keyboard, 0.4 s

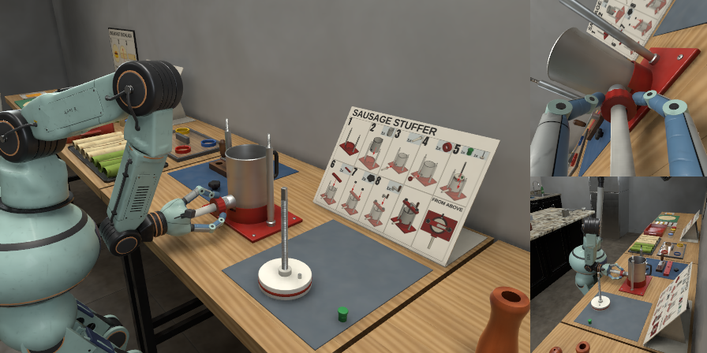R -142 502 975, 78 6 62, -5 100 -4, 44, tips 0 -30 146, 27 15 146, -25 15 146. Base. Camera 566, -1 40 92, 100 3 0

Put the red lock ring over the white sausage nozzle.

> z7 thumb 0 -23 8 index 27 17 13 middle -27 14 12
